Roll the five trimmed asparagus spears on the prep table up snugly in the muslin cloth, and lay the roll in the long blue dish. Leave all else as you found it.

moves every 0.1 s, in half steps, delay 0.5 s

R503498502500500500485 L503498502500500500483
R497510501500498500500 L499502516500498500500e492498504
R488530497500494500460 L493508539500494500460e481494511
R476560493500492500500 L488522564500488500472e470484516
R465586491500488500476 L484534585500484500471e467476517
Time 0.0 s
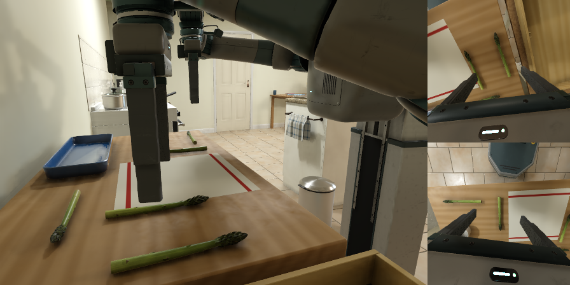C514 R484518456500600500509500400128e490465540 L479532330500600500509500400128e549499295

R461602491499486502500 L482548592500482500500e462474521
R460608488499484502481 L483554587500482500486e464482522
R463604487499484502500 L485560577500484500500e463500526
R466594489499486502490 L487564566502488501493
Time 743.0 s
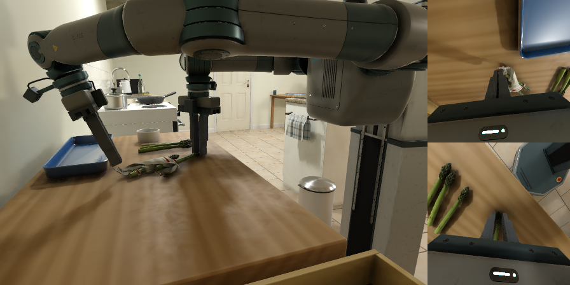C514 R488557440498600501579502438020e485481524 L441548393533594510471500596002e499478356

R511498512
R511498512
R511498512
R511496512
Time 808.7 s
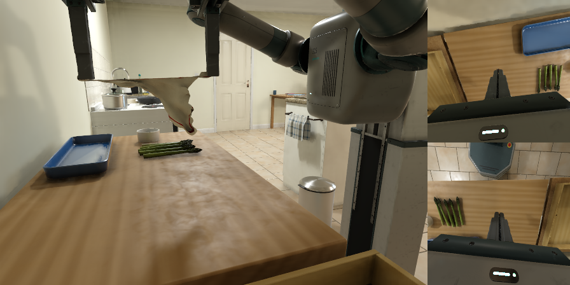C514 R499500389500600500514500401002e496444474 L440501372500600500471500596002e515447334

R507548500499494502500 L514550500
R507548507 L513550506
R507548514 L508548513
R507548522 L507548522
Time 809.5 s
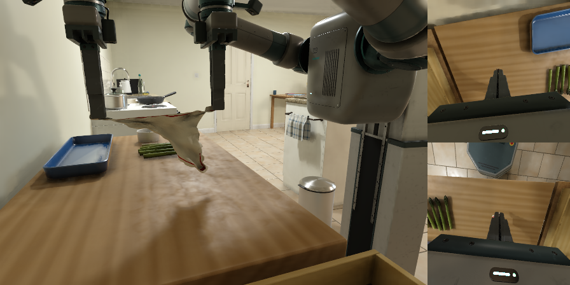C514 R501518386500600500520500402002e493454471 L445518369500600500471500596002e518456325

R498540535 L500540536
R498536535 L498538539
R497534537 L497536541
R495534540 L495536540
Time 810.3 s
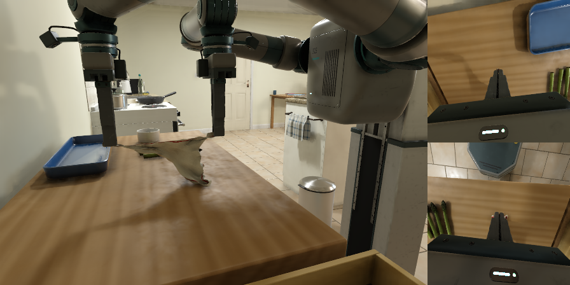C514 R501533396500600500520500402002e488463479 L444534379500600500471500596002e514462329

R493536539 L493534536
R494536534 L493536536e479518534
R494534534 L494536537
R495534533 L496538535
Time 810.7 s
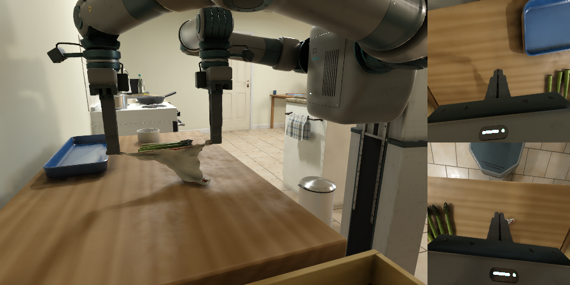C514 R500539402500600500520500402002e486467485 L443540386500600500471500596002e511466333

R494536534 L496540535
R494538534e497520527 L495540533
R493536532 L494538530
R494526523 L497526522
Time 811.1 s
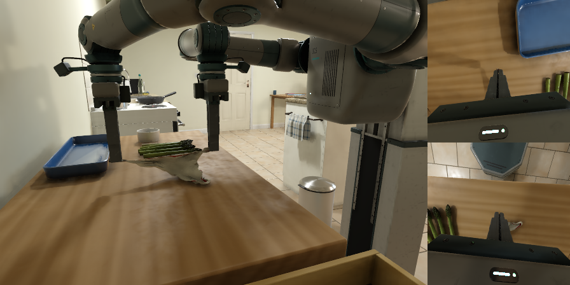C514 R498546408500600500520500402002e485471491 L441547392500600500471500596002e507469337

hold
hold
hold
hold
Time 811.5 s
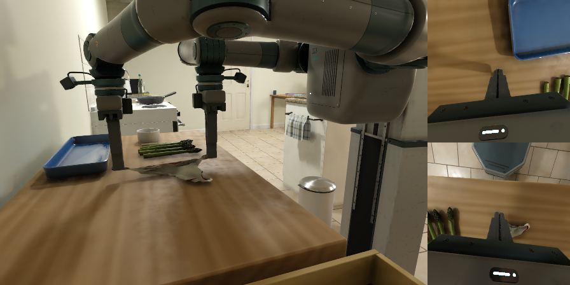C514 R497552414500600500520500402002e484474496 L440553397500600500471500596002e505473342

hold
R501498503500486500500
R499498504500472500500 L503498502
R501498506500460500500
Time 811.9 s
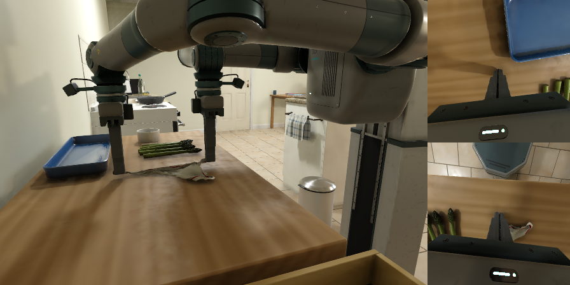C514 R496555416500600500520500402002e484476499 L440556399500600500471500596002e504475344

R501500506500456500500
R501500506500456500500 L503500502
R499500504500456500500 L505500503
R498498506500456500500
R498498506500456500500 L506500502
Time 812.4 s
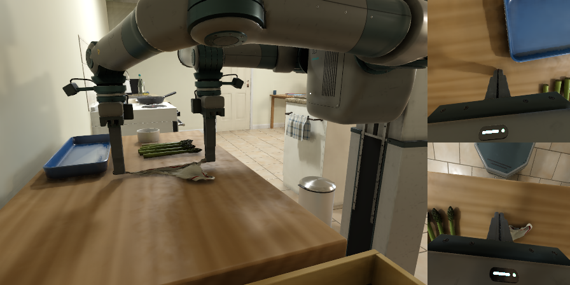C514 R496555416500600500527500404002e484476499 L440556399500600500471500596002e504475344

R498498503500456500500
R498498503500456500500
R498500503500456500500 L502500501
R499500504499456502500
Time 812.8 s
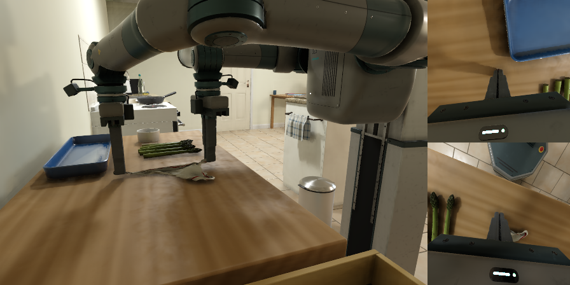C514 R496555417500600500550500414002e484477500 L440557399500600500471500596002e504475344

R499500504499456502500 L503500502
R499498504499456502500 L503500502
R499498504500456500500 L504502501
R499498504500458500500
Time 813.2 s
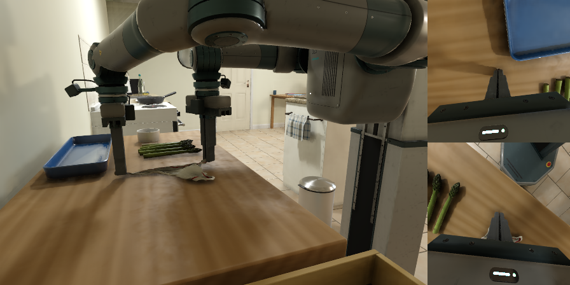C514 R495555417501600500571500430002e484477500 L441557399500600500471500596002e504475343

R501498503500470500500
hold
R502498501
hold
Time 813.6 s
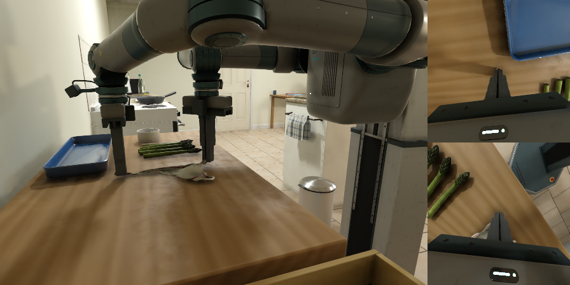C514 R494555418500600500587500450002e484477501 L441557399500600500471500596002e504475344

hold
hold
hold
L503498502500500500516
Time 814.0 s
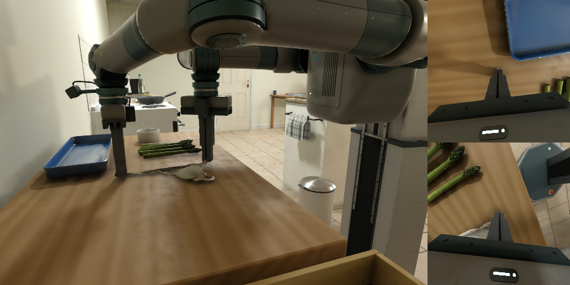C514 R494555418500600500595500468002e484478501 L441558399500600500471500596002e504476343

hold
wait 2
L502498501
hold
L498484499500498500503
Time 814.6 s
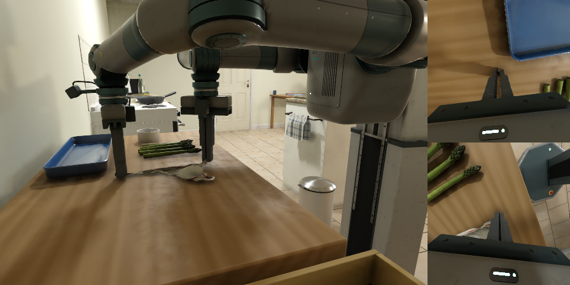C514 R494555418500600500595500468002e484478501 L441558399500600500471500596018e504476343

L492462494500494500500
L489444488499490502503
L494442484499488502500e503470499
L503452478500484500500e506474492
L513466470500476500500e511478481
L526478462500470500504
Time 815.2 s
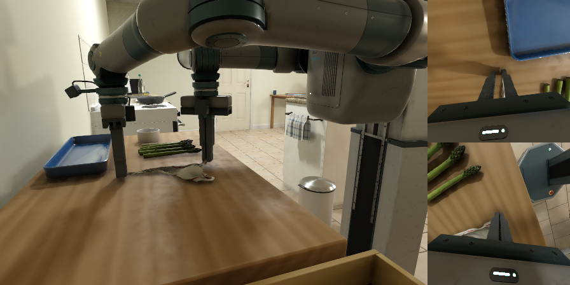C514 R494555418500600500595500468002e484478501 L441557399500600500471500596021e504476343

L541484453500466500500
L553486442500466500500
L562486436500466500500
L569488433499466497503
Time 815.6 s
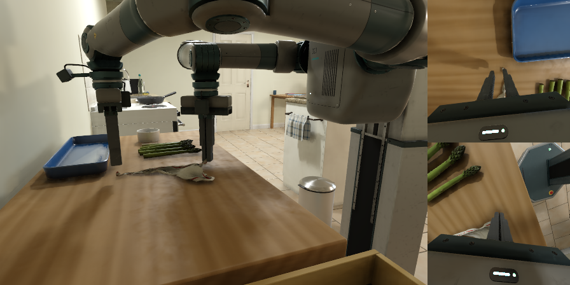C514 R494555418500600500595500468002e484478501 L439548396499600500463500593024e505471342

L573490433499464497500e549490430
L575492437499464497500e554490430
L575492445500464500500e553492435
L575494456500464500503e552496441
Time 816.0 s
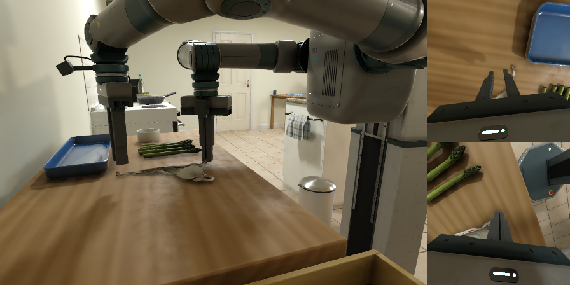C514 R494555418500600500595500468002e484478501 L446545388499600500446499584028e510468333

L572494471500464500500e543496454
L572496490499466497500e531496468
L571500509499468497500e522496478
L573502524499470497500e514498486
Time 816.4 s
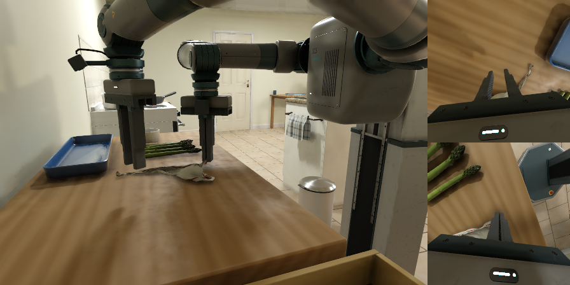C514 R494555418500600500595500468002e484478501 L458544376499600500429500571031e519466320

L579506536501470498500e511496491
L583508541500472500504e506500494
L584510544500472500500e501502498
L577510544501470498500e497498505
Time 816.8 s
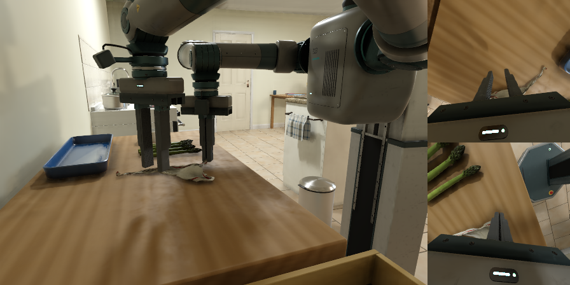C514 R494555418500600500595500468002e484478502 L470544372499600500416499555034e528465311

L565512543501470498500e491498511
L548512539501476498500e486504514
L536514536
L524518533501494498503
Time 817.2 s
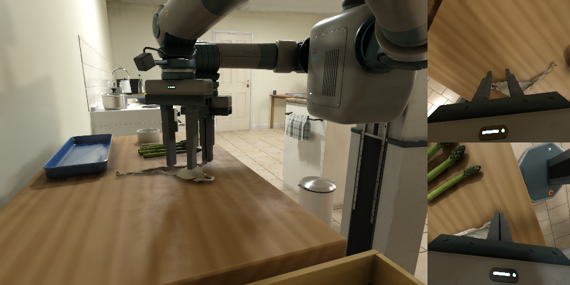C514 R494555418500600500595500468002e484478502 L483545377499600500408499539038e531464308

L516522530
L509518526500500500495
hold
L503504509
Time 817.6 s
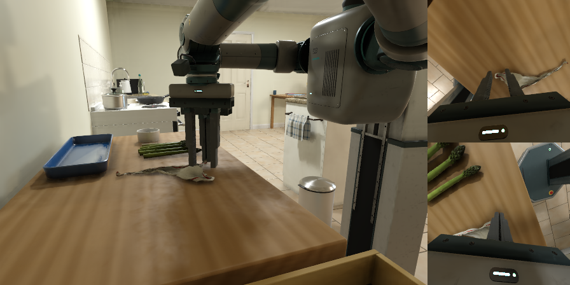C514 R494555418500600500595500468002e484478501 L493547384499600500403499524038e530463309

L502500504500500500500
hold
hold
hold
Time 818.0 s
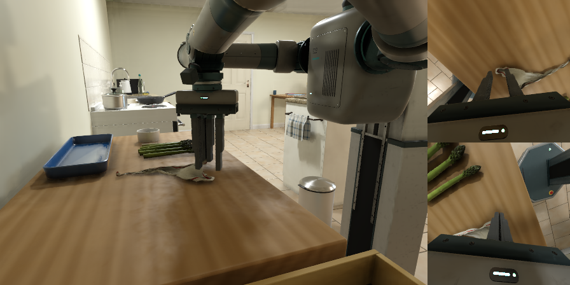C514 R494555418500600500595500468002e484478501 L495551389500600500403500523036e527465312

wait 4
L502500501500498500500
L501504498500490500500
L502508494500482500500
L502510494500474500500
L503510495500472500500
L504512498500470500500
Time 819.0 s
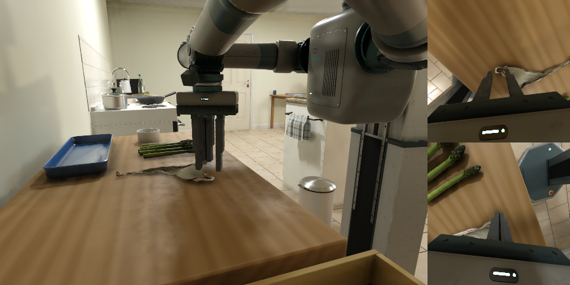C514 R494555418500600500595500468002e484478501 L495551389500600500403500523036e526465312

L503512499500472500500
L503512499499480502500
L502512501
L503512502
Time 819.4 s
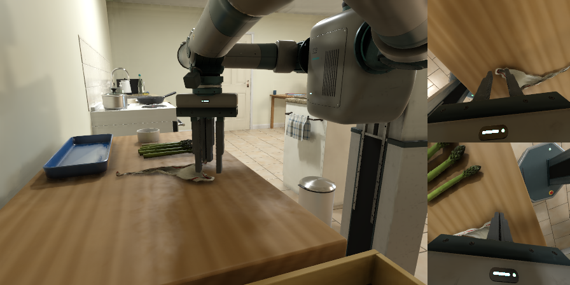C514 R494555418500600500595500468002e484478501 L495553388500600500401500515036e527466312

L503512502
L503512502
L502512501
L501508503
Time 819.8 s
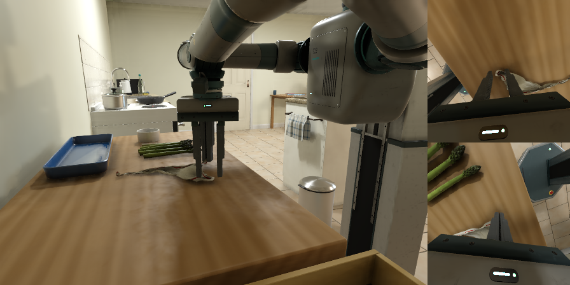C514 R494555418500600500595500468002e484478501 L496555388500600500400500499036e527468311

L501504503
hold
hold
hold
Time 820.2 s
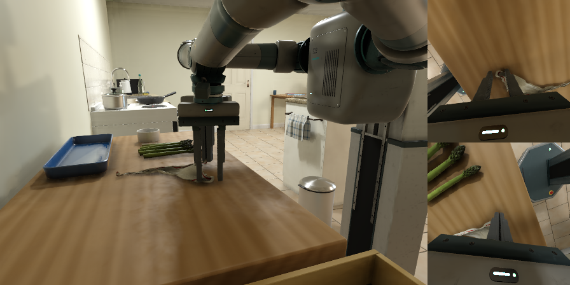C514 R494555418500600500595500468002e484478501 L496557388499600500400499497036e526469311

hold
L502498501500500500491
hold
hold
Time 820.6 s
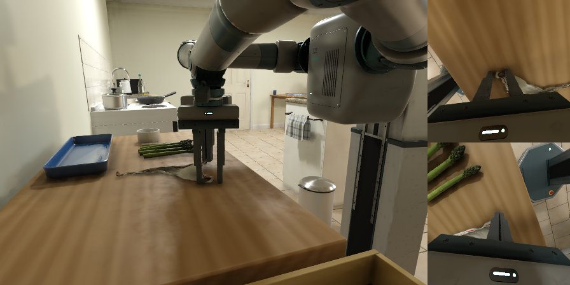C514 R494555418500600500595500468002e484478501 L496559388499600500400499497036e526470311

hold
L503498502500500500490
hold
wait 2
L501498503500500500492
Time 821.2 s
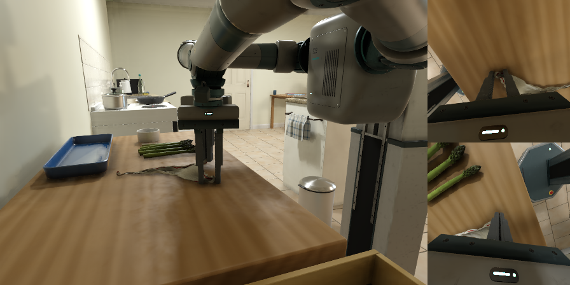C514 R494555418500600500595500468002e484478501 L496559388499600500400499497027e526470311

hold
hold
hold
L503498502500500500495
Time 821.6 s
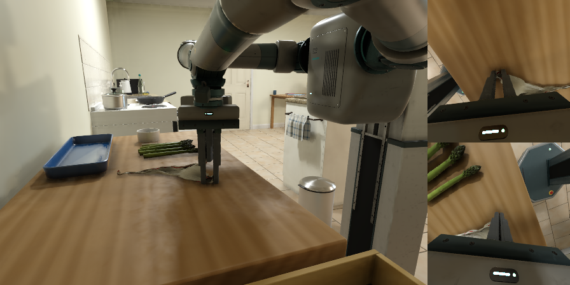C514 R494555418500600500595500468002e484478501 L496559388499600500400499497017e526470311

hold
hold
L502498501
hold
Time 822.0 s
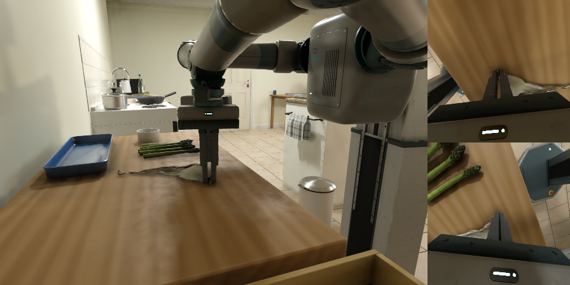C514 R494555418500600500595500468002e484478501 L496559388500600500400500497008e526470311

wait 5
L502498501
L499498497e500496500
L498496492e503494499
L498496489
L499496487500502500500
L499494487
L499496487
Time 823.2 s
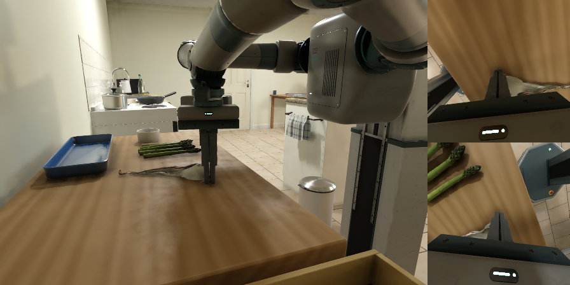C514 R494555418500600500595500468002e484478501 L496559388500600500400500497002e526470311

L498496489498502499500
L496496488
L496496488499502502500
L499496487499502502500
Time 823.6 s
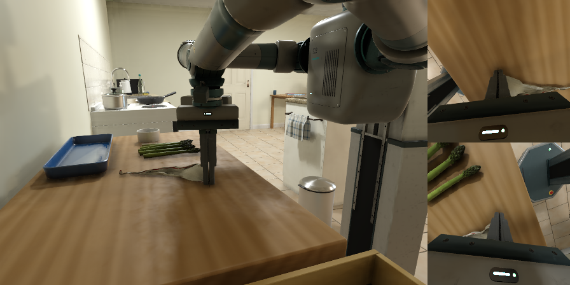C514 R494555418500600500595500468002e484478501 L495559386500600500400500498002e527469310

L499496487
L498496489500502500500
L498494489500502500500
L498494489
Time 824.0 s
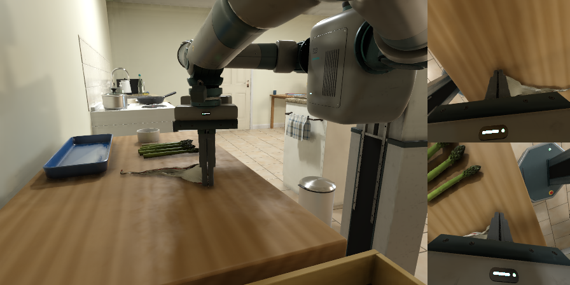C514 R494555418500600500595500468002e484478501 L495558383500600500400500499002e529469309

L498494489500502500500
L498496489
L498496489500502500500
L499496487500502500500
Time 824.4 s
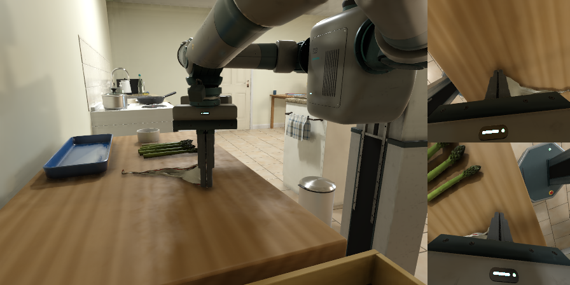C514 R494555418500600500595500468002e484478501 L494558381500600500400500500002e530469307

L499496487
L499496487500502500500
L497496486
L496494488499502502500
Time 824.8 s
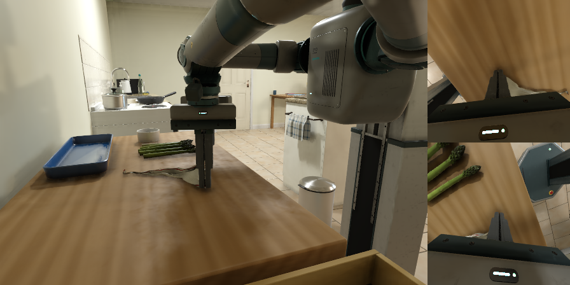C514 R494555418500600500595500468002e484478501 L493557379500600500400500501002e532469306

L496494488
L498494489498502499500
L498494489498502499500
L498494489
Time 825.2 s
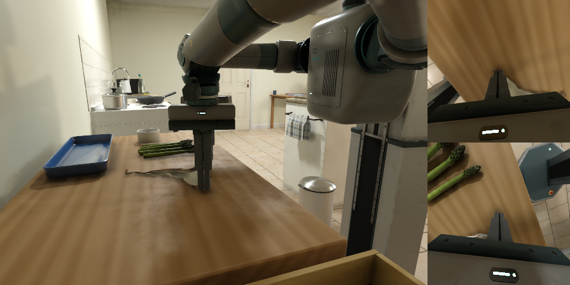C514 R494555418500600500595500468002e484478501 L493557376500600500400500502002e534469305

L498494489500502500500
L498494489
L498494489500502500500
L498496489
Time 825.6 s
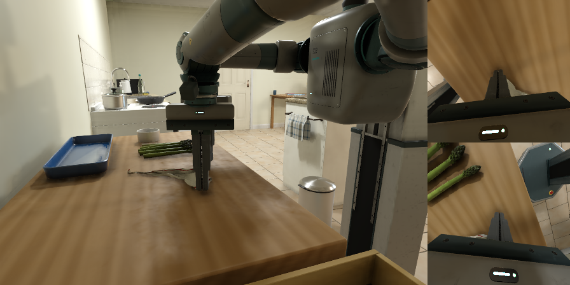C514 R494555418500600500595500468002e484478502 L492556374500600500400500503002e535469303

L498496489499502502500
L498496489499504502500
L498496489
L499496487500502500500
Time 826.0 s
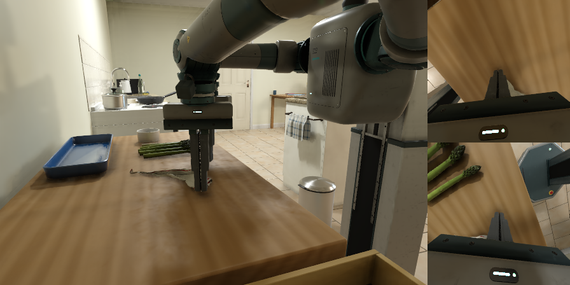C514 R494555418500600500595500468002e484478502 L491556372500600500400500504002e536469302

L499496487
L499494487500502500500
L498494489
L498494489e504496498
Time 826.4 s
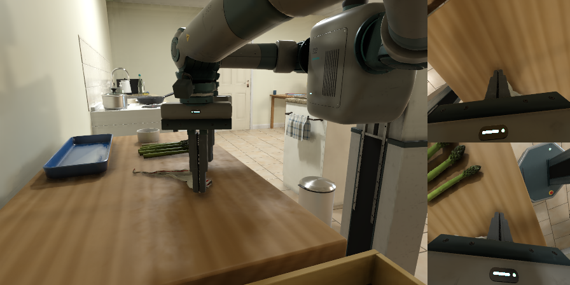C514 R494555418500600500595500468002e484478502 L491555369500600500400500505002e538469301

L497496486500502500500e503496499
L497496486
L499496487500502500500
L499496487
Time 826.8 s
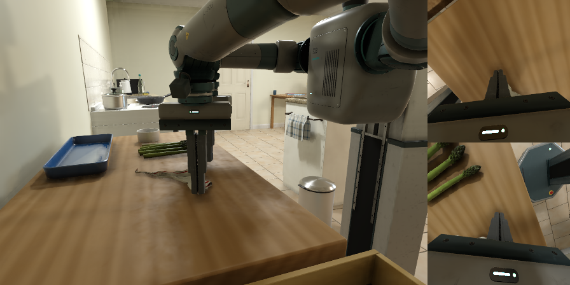C514 R494555418500600500595500468002e484478502 L490555367500600500400500506002e539470300

L499496487500502500500
L498496489
hold
hold
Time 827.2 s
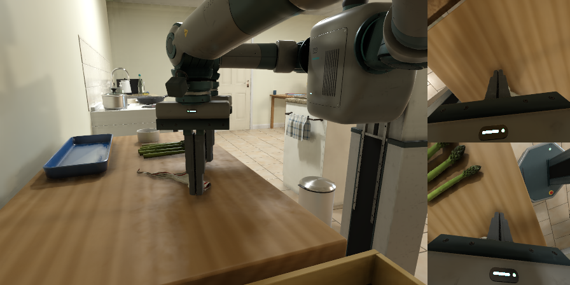C514 R494555418500600500595500468002e484478502 L489555365500600500400500507002e541469299

hold
hold
hold
hold
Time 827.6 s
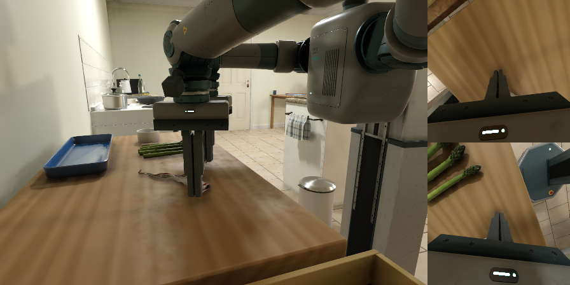C514 R494555418500600500595500468002e484478502 L489554362500600500400500509002e542469298

hold
L503498499
L502498497
L501496491
L501496488
L499496487
L500498486
L500498486
L500498486
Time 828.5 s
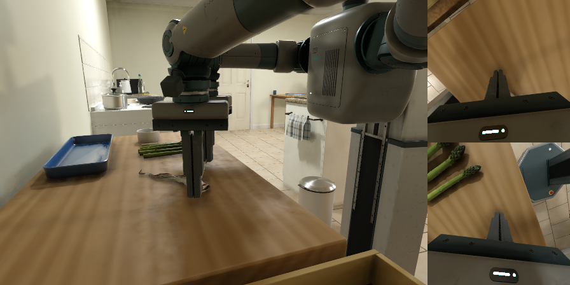C514 R494555418500600500595500468002e484478502 L489554361500600500400500509002e543469298

L500498486
L499498487
L499498487
L499498487
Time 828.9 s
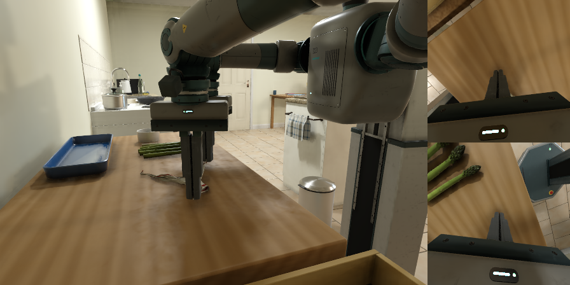C514 R494555418500600500595500468002e484478502 L488554359500600500400500509002e544469297

L502498487
L502498487
L500498486
L499496487
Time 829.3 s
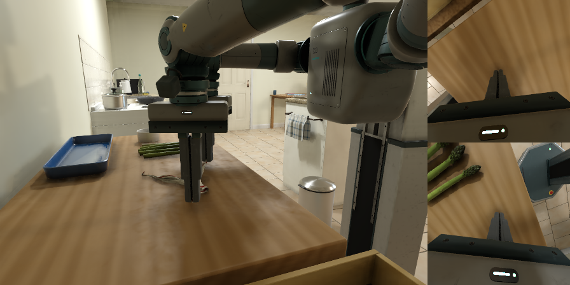C514 R494555418500600500595500468002e484478502 L488554356500600500400500509002e546470296

L499496487
L499496487
L500496486
L500498486
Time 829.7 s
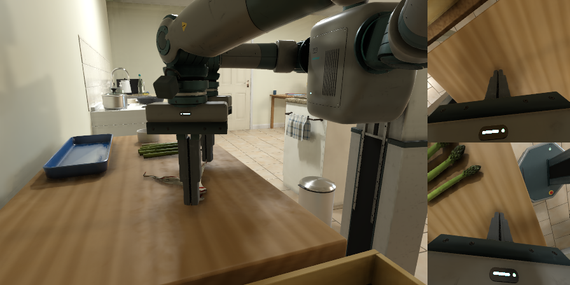C514 R494555418500600500595500468002e484478502 L488554354500600500400500509002e547470295

L501498488
hold
hold
hold
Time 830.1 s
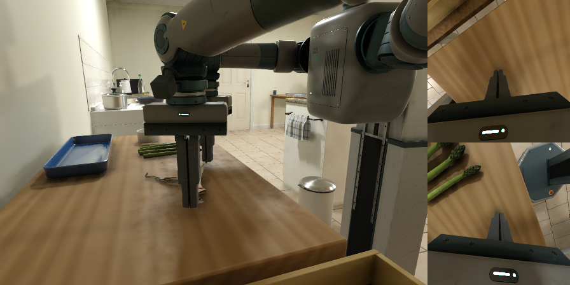C514 R494555418500600500595500468002e484478502 L488554352500600500400500509002e548470294

hold
hold
hold
hold
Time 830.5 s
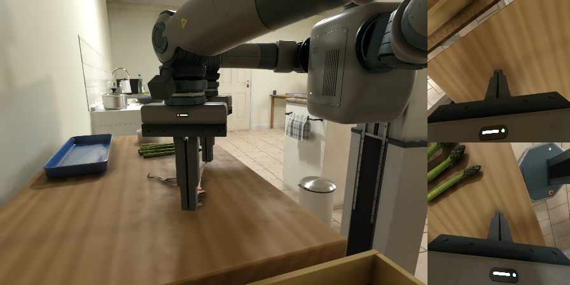C514 R494555418500600500595500468002e484478502 L487554349500600501400500509002e550471293

L503498499
L502496494
L502496489
L501496488
L501498488
L499498487
L500498486
L500498486
L500498486e503496499
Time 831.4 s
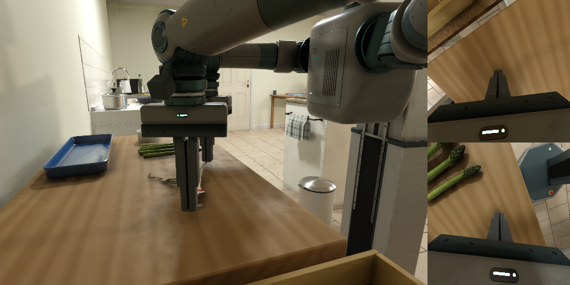C514 R494555418500600500595500468002e484478502 L487554348500600500400500509002e550471293

L501498484
L501498484
L501498484
L499498487
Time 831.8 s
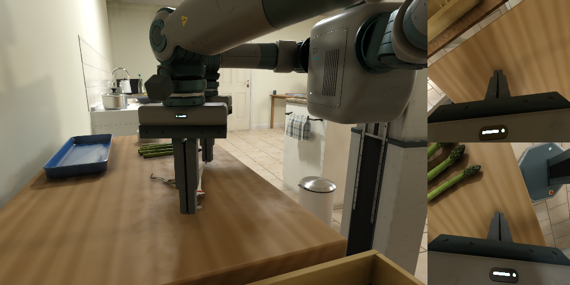C514 R494555418500600500595500468002e484478502 L487554346500600501400500509002e552471292

hold
L501498496
hold
hold
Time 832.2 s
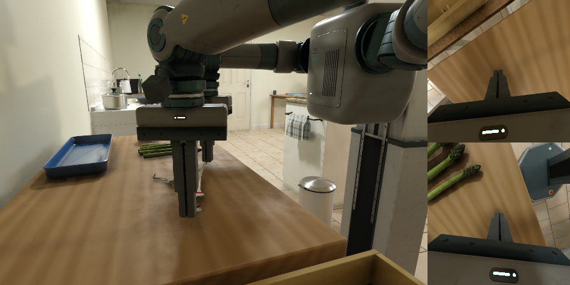C514 R494555417500600499595500468002e484478502 L487554344500600501400500509002e553471292

hold
hold
hold
L501496503
L502496508
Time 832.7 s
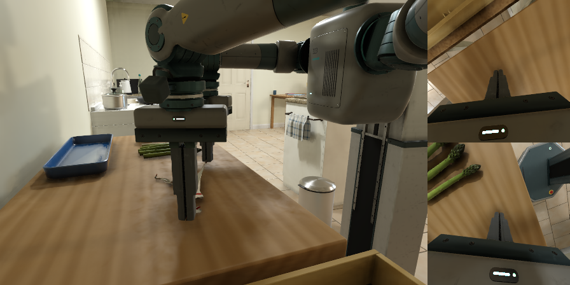C514 R494555417500600499595500468002e484478502 L487554342500600501400500509002e554471291

L501496513
L503498514
L502496516
L503496517
L503496517
L504498515
L503498517
